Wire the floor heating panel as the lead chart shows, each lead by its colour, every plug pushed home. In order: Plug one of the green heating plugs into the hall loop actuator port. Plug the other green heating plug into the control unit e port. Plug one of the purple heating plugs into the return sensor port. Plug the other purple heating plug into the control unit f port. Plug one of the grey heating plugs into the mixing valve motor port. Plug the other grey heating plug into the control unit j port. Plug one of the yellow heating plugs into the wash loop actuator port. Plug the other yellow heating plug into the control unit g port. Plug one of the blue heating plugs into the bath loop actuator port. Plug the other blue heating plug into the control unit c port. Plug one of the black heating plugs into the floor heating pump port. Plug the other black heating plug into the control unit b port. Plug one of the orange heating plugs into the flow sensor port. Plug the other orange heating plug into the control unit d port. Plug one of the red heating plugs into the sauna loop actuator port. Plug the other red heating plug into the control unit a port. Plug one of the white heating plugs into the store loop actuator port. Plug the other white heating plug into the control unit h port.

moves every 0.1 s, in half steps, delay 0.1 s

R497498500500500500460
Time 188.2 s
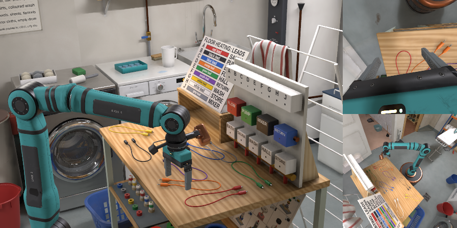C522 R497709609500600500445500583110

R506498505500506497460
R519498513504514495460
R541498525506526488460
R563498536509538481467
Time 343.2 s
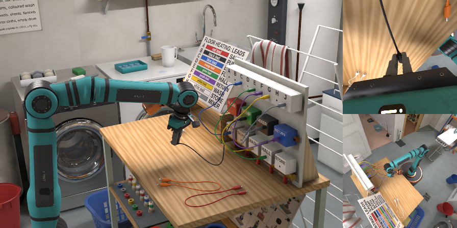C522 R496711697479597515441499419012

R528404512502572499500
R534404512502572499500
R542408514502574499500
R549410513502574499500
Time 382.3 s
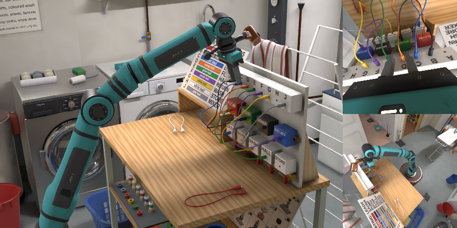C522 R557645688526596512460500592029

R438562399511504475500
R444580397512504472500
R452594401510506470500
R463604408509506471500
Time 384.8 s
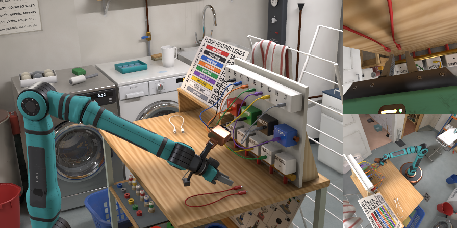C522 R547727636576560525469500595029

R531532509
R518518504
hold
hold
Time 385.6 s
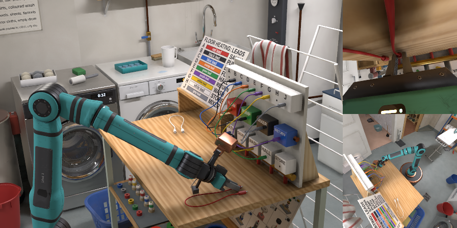C522 R553734638577558527467500594013

R494494499
R485480496
R474462492
R459440488
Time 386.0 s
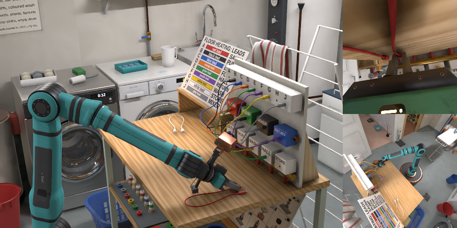C522 R552732638577558527467500594013

R449428485
R452432485
R462446488
R478468494
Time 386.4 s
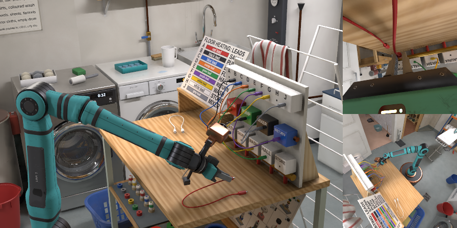C522 R544721636577558527467500594013

hold
hold
hold
R487484512495500496500
R474468526488498494500
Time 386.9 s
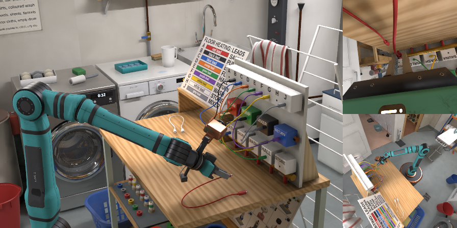C522 R543719635577558527467500594013

R459448550479498488500
R445432567472496486500
R434418583469496485500
R426406589468496484500
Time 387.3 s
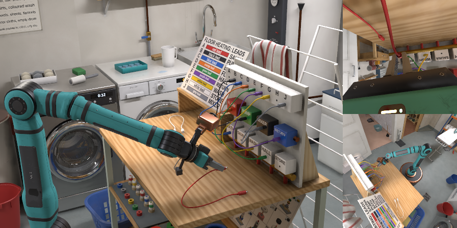C522 R538712642579557522466512593013

R425404590468496484500
R425404587471496484500
R427408586474496484500
R431410585475498486500
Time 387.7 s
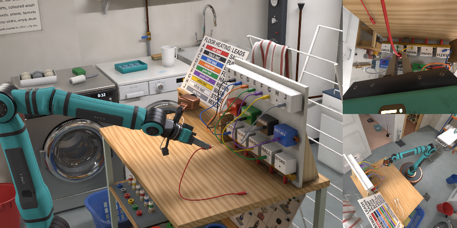C522 R525697657584553513466533588013

R432406587475498486500
R432398590478498487500
R432396590481498487500
R432400590481500487500
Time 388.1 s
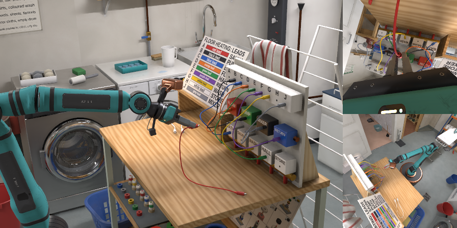C522 R515683671587548507468547583013

R433404594482500489500
R433406598485500489500
R429404599487500489500
R424402596489502491500
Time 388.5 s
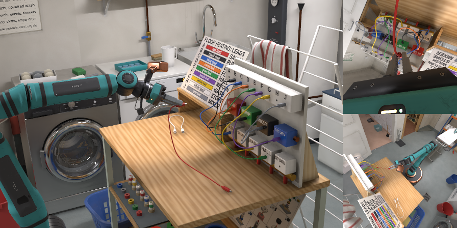C522 R502664689591542501472559576013

R423404594489502491500
R424406593490502493500
R426406596490502493500
R428404598491502494500
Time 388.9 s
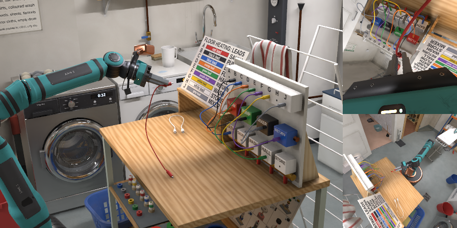C522 R489648706593537496477566571013

R428402598490502493500
R427402593488502494500
R428410595484502492500
R429424596480502493500
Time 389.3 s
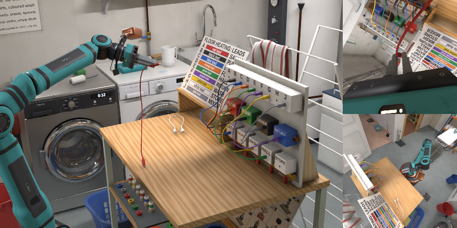C522 R477631723594533493481571568013

R464482563477500492500
R508548514476500495500
R546598464480498497500
R562618442486498498500
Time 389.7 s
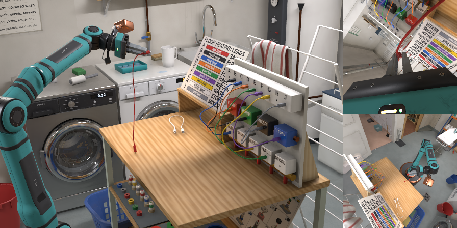C522 R469624735595528489484579560013

R568622433490498500500
R570624434491498501500
R571622431492498503500
R571620431492498503500
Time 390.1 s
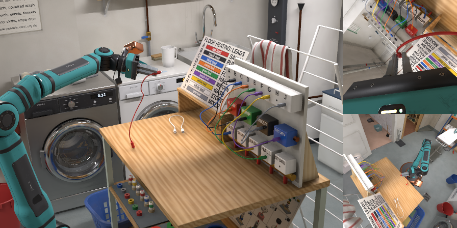C522 R481646724596525488485584552013

R571618428493498500500
R571616428493498500500
R572616430493498500500
R575618433493498500500
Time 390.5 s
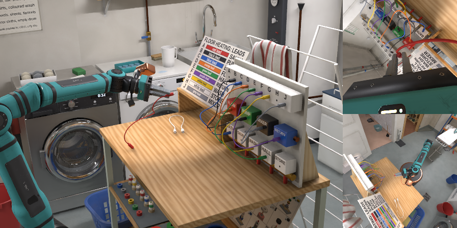C522 R492664714596525488484586548013

R575620433493498500500
R572618432493498500500
R567614429493500500500
R564612428493500500500
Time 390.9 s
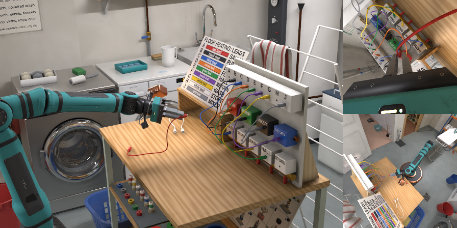C522 R507687701596524488484588544013

R570602439493500500500
R579592452
R589572477496498501500
R595552498
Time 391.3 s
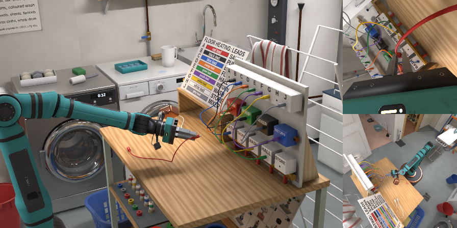C522 R519705690596523488483590540013

R592530517
R587514528
R582508534
R579508537
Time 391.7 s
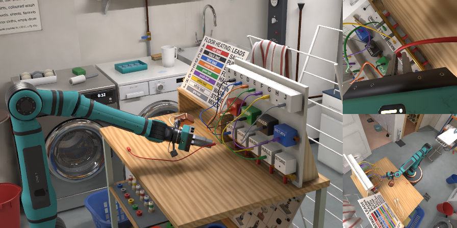C522 R534713691596524488482590539013

R579510537499500498500
R578510535
R570508531
R557504527
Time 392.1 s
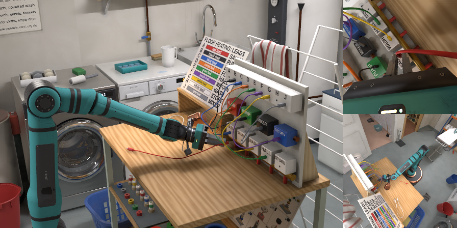C522 R550715698596524488483591539013

R539500519
hold
hold
hold
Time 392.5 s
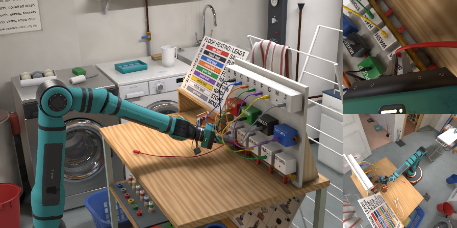C522 R558716701596523488483591538013

hold
hold
hold
R500498500
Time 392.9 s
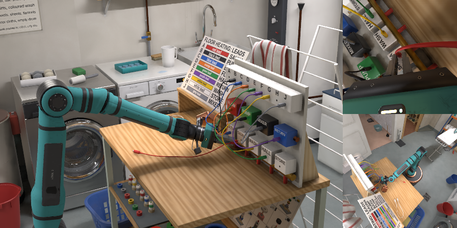C522 R558716701597523488483591538013

hold
hold
hold
R497494502500502500500
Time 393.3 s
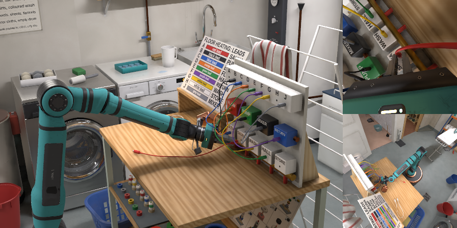C522 R558716701597523488483591538013

R499494506
R505494511498502501500
R513494511
R518496511
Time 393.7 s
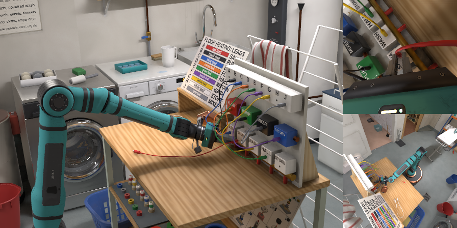C522 R559715703596524487483591538013

R521496509
R521498509
R520496507
R519496506
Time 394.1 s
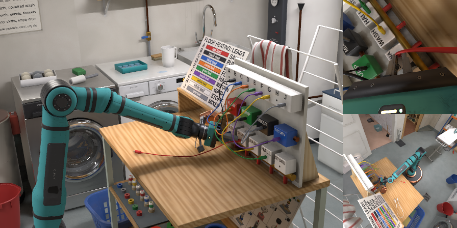C522 R562715704596524489482591538013

hold
R499498496498504501500
hold
hold
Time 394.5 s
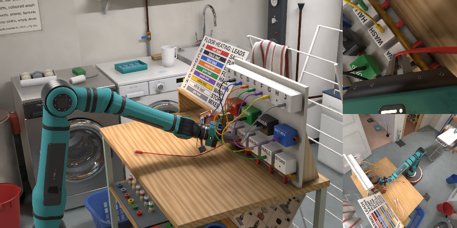C522 R563715705597524491481590539013

hold
hold
R499498496501492494500
R501498494502486493500
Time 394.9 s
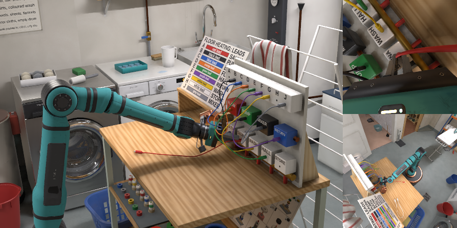C522 R563715705597524491481590539012

R505496496502484493500
R507496500
R508496501
hold
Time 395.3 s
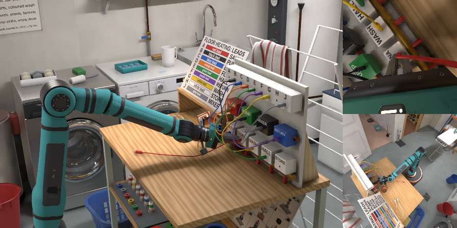C522 R563715705598521499481591538012

hold
R504496499
R502496499502500499516
hold
hold
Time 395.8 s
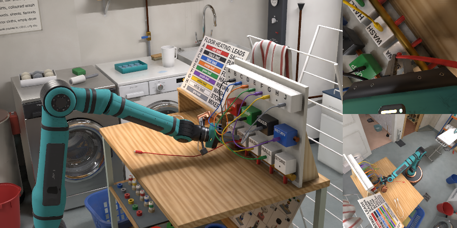C522 R563715705598521498481590538015

hold
R493496498
R476494498
R455490496
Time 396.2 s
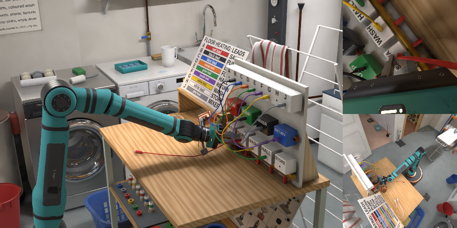C522 R563715705598521498481590539028

R423484487498506501500
R401482476496514505500
R386480459494526512500
R384482446493536518500
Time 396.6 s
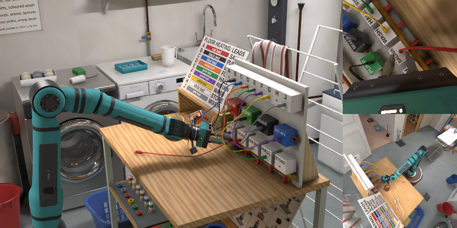C522 R553714703598521495482591539028

R384482439493542520500
R384484443493540525500
R381482463497524527500
R381480486504506529500
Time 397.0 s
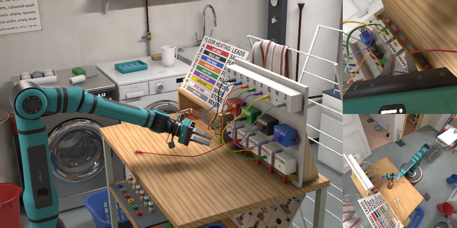C522 R530710693590532471480590539028

R387480515508486529500
R398484537512470531500
R402488549514460532500
R401488548512454533500
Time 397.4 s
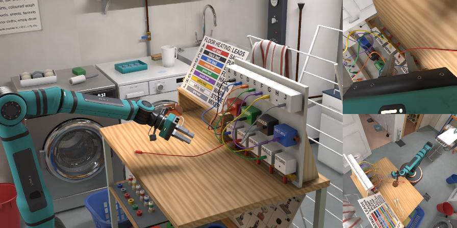C522 R512708696585549481462583540028

R403490544511450532500
R409492542509446533500
R418496540506446532500
R425498540506446532500
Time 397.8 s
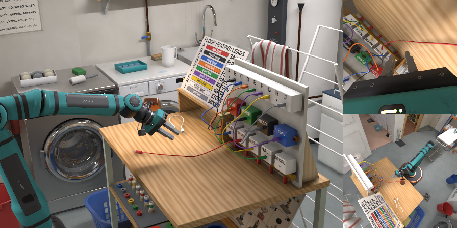C522 R495707703576565508436571529028

R427504539504442532500
R424508538502438533500
R422510539500432534500
R425512540500430537500
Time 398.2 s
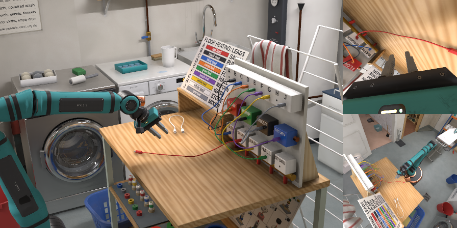C522 R482708710555577531418557505028

R430514539497428537500
R434520536496428538500
R438524530493426538500
R442528525491426539500
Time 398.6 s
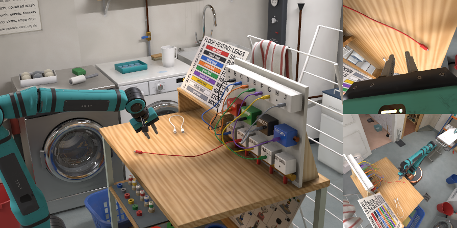C522 R472711716526585545413541472028

R448532523488426538500
R452534523486426538500
R457538519484428536500
R463540514483432535500
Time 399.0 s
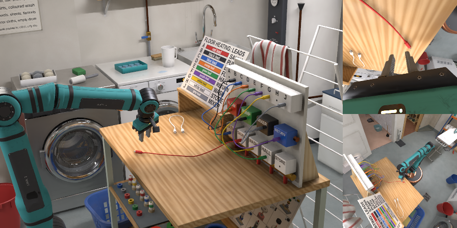C522 R461717721483590541431518430028

R471536511485442531500
R480528507488456524500
R488516504492472516500
R494508499
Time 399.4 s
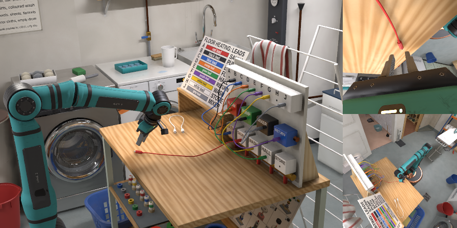C522 R457723723457587524455503411028

R499502498497496502500
R499498498
hold
hold
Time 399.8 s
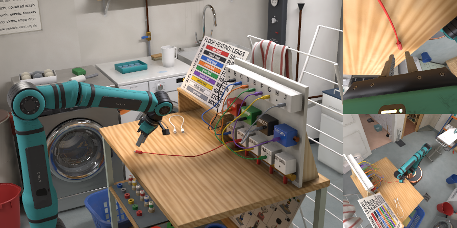C522 R456724723455587521458500409028

R493522500
R490546503500498500500
R488560501
R492556499
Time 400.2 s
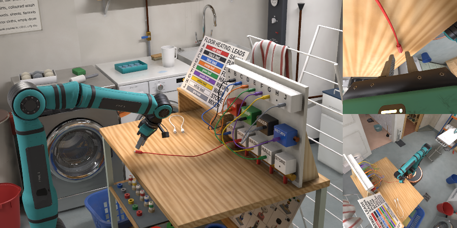C522 R455729723455587520459500409028

R493536498
hold
hold
R497500500500500500471
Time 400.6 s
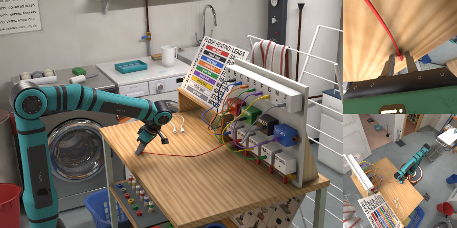C522 R455735723455587520459500409029

hold
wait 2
R499498498
R499484498
R499466498
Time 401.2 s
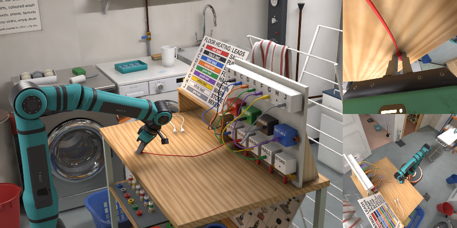C522 R455735723454587520459500409013

R498442501
R498430501
R500434503
R501446502
